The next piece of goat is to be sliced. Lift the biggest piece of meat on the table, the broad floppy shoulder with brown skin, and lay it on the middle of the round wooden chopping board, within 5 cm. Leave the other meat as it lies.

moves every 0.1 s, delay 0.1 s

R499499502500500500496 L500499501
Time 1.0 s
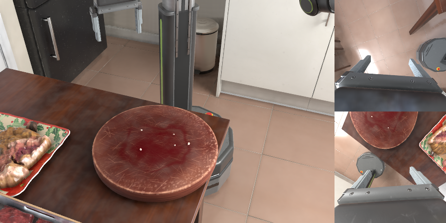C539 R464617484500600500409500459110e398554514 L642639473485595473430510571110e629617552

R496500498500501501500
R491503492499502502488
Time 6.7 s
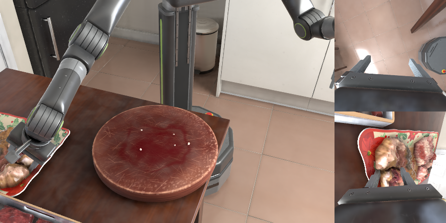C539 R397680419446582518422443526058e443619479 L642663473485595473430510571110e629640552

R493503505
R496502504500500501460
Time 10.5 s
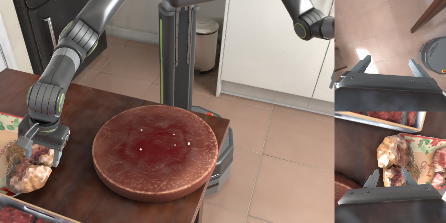C539 R416672413472596504405472516064e435619484 L642663473485595473430510571110e629641552

R506502508502499514500
R507503508502498515500
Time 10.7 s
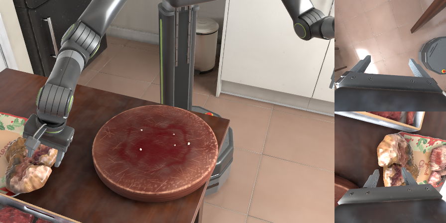C539 R417673414464593505408463515064e436622485 L642663473485595473430510571110e629641552

R507502508502498515500
R507501507502498516500
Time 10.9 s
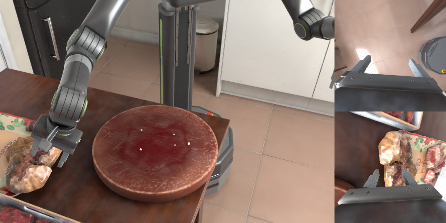C539 R419674416453588506413453513064e439626486 L642663473485595473430509571110e629641552

R507502507502498516500
R507501507502498514500
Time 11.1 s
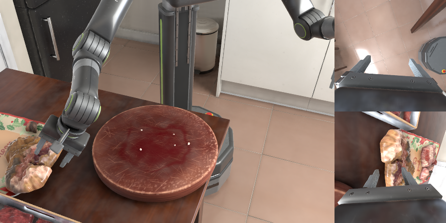C539 R420674417443582506419442511064e442629487 L642663473485595473430510571110e629641552

R506500506502498512500
R504500505501499508500
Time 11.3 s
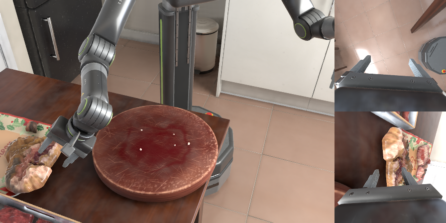C539 R421674418435575507425434508064e446633487 L642663473485595473430510571110e629641552

hold
R501498502500500501500
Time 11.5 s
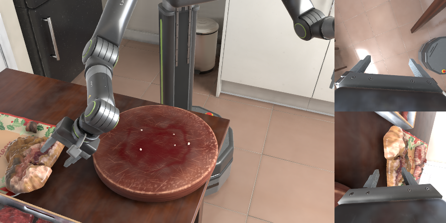C539 R422675419431572507428431508064e448635488 L642663473485595473430510571110e629641552

hold
hold
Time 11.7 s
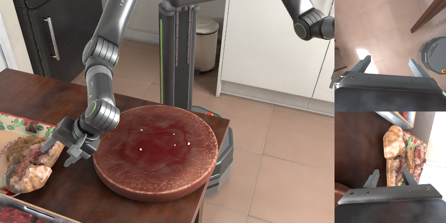C539 R422675419431572507429430507064e448635488 L642663473485595473430510571110e629641552

R493501501
R486503502
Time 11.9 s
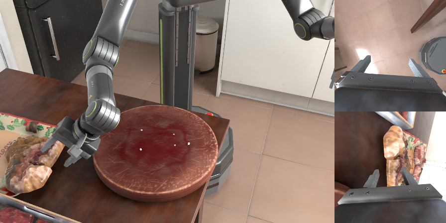C539 R422675419431572507429430507064e448635488 L642663473485595473430510571110e629641552

R483503503500499500500
R483502502
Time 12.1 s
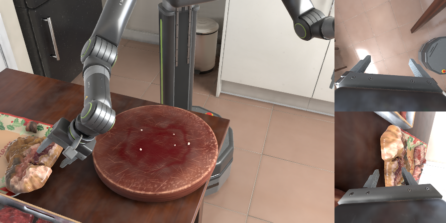C539 R418676419431572507429430507064e447634488 L642663473485595473430509571110e629641552

R485501502
R488500503
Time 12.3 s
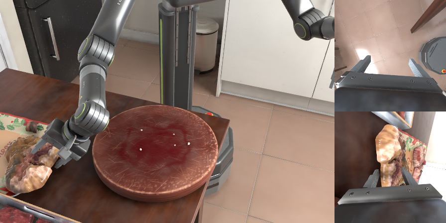C539 R415676419431572506428430507064e445634489 L642663473485595473430510571110e629641552

R493499503
R497498501
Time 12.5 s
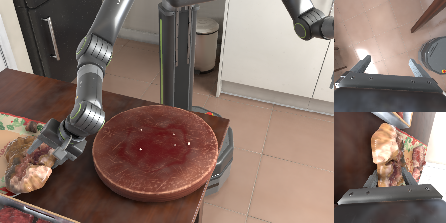C539 R412677419431572506429430507064e444633489 L642663473485595473430509571110e629641552

R500498501
R501498501500500500460
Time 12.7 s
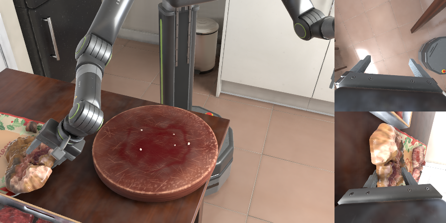C539 R412677419431572506428430507064e443633489 L642663473485595473430510571110e629641552

R501499502500500500460
R501499502500500500460
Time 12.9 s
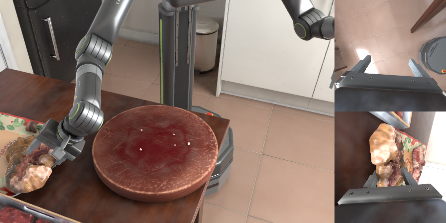C539 R412677419431572506428430506064e443633489 L642663473485595473430509571110e629641552

hold
R500498501499500500460
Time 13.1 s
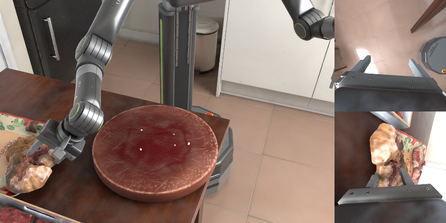C539 R412677419431572506428431506047e443633489 L642663473485595473430510571110e629641552

R499497501499500500460
hold
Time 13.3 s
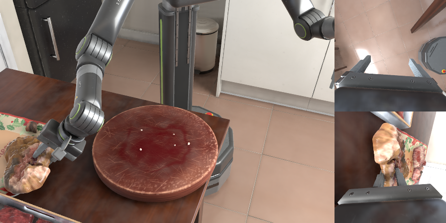C539 R412677419431572506428431507028e443633489 L642663473485595473430509571110e629641552

hold
R499497501500500501500
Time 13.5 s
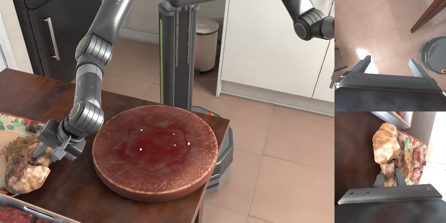C539 R412677419431572506428431507027e443633489 L642663473485595473430510571110e629641552

hold
hold
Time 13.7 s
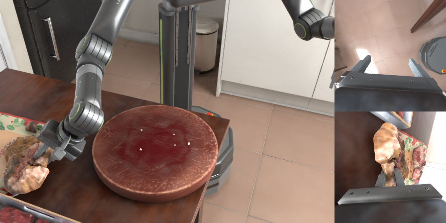C539 R412677419431572506428431507022e443633489 L642663473485595473430510571110e629641552

R499497502
R499496502
R498491502
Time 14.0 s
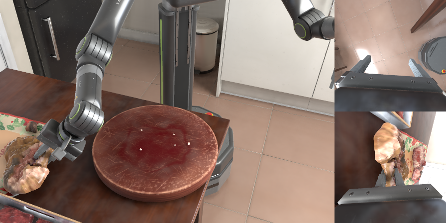C539 R412677419431572506428431507021e443633489 L642663473485595473430509571110e629641552

R496485502
R495479502
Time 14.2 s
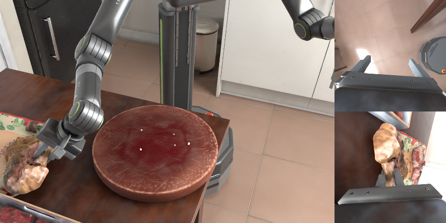C539 R412675419431572506428431506021e443633489 L642663473485595473430509571110e629641552

R496475502
R496473502
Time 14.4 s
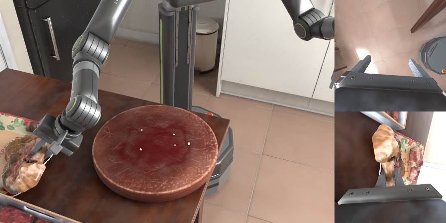C539 R411672419431572506428431506021e441632490 L642663473485595473430509571110e629641552

R496473502
R498474502
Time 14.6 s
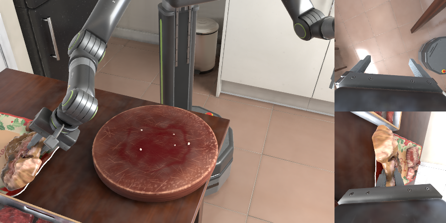C539 R410667419432573506428431506020e439630489 L642663473485595473430510571110e629641552

R499479502 L500500502
R500486501
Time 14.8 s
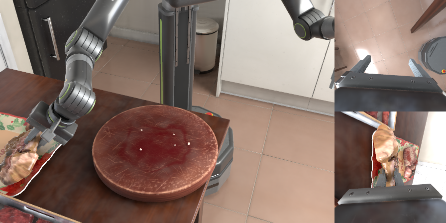C539 R409662419432573506428431507019e437628489 L642663473485595473430509571110e629641552

hold
L501499501
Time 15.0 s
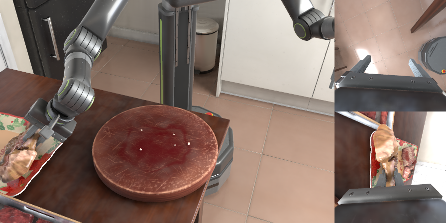C539 R409661419432573506428431507019e436627489 L642663473485595473430509571110e629641552

hold
R501496502500500502500
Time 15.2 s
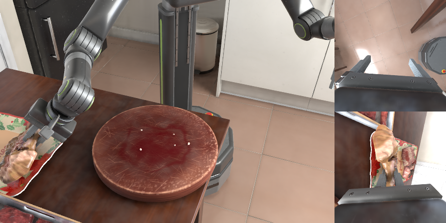C539 R409661419432573506428431507019e436627489 L642663473485595473430509571110e629641552

hold
hold
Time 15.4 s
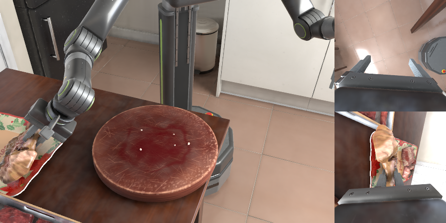C539 R409661419431572506428431506019e436627489 L642663473485595473430509571110e629641552

R501489502500496499500
R500481501500491496500
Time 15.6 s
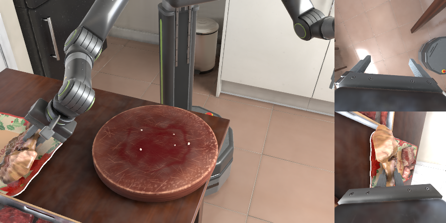C539 R409660419431572506428431506019e436627489 L642663473485595473430509571110e629641552

R498470500499486492500
R498463499500481490500
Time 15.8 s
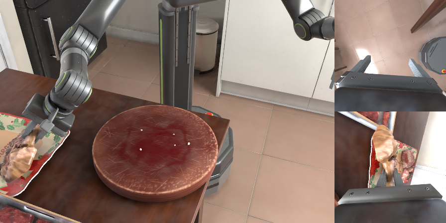C539 R409656419435576500424435499018e433626490 L642663473485595473430509571110e629641552

R500463499500476493500
R502466499500474498500
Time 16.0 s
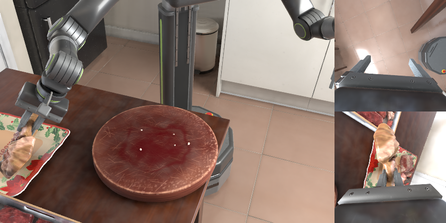C539 R408649418442581490420441487018e425621493 L642663473485595473430510571110e629641552

R505470498500473500500
R508472498500473501500
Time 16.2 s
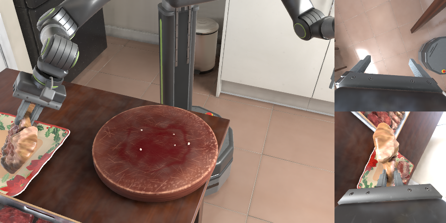C539 R409643418446582479424442471018e417615497 L642663473485595473430509571110e629641552

R513476499499473501500
R518481500499473501500
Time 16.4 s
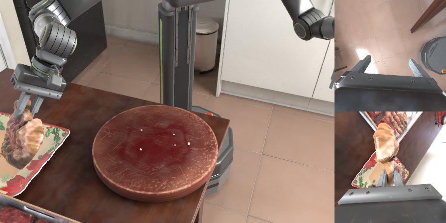C539 R411638417452582469431443455017e412609500 L642663473485595473430509571110e629641552

R524486501499473501500
R529489501499473500500
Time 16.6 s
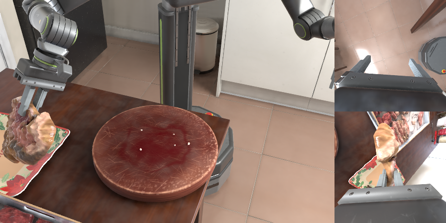C539 R415635416459582460442443442017e407604503 L642663473485595473430509571110e629641552

R532491501499473500500
R533492501499473500500
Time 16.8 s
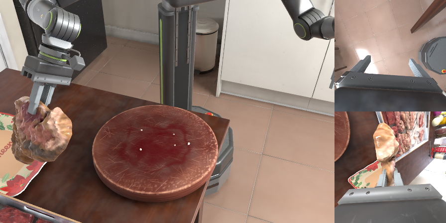C539 R422634416468582452455443431017e405600506 L642663473485595473430509571110e629641552

R534492502499473500500
R534492502499473500500
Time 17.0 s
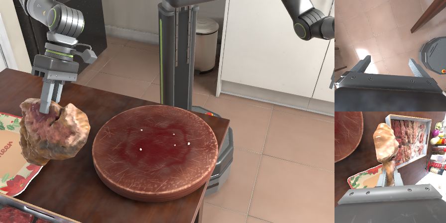C539 R429633416479582447470443423017e403597507 L642663473485595473430509571110e629641552

R535492503499473500500
R536493503499473500500
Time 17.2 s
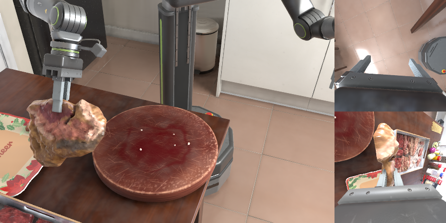C539 R436632416490582444487443419017e402595508 L642663473485595473430509571110e629641552

R537493504499473500500
R539493504499473499500
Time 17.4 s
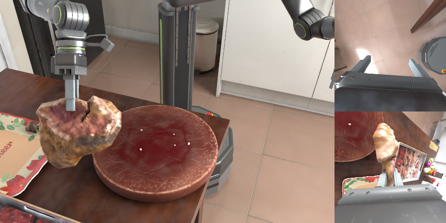C539 R444632416502583444504444417017e402595508 L642663473485595473430510571110e629641552

R541493505499473499500
R542495505499472499500
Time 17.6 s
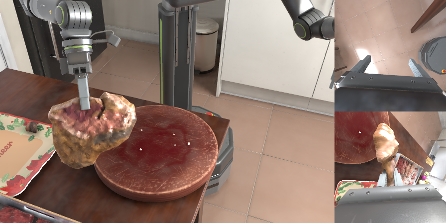C539 R453631417513583446521444420017e403597507 L642663473485595473430510571110e629641552

R539495505498472499500
R536495506499473499500
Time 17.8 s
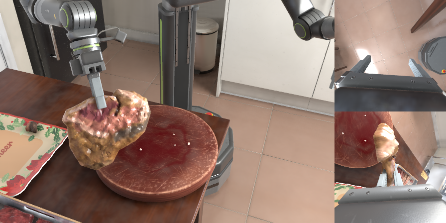C539 R462631417525583450537444426017e406601504 L642663473485595473430510571110e629641552

R534495506499473499500
R534496506499473499500
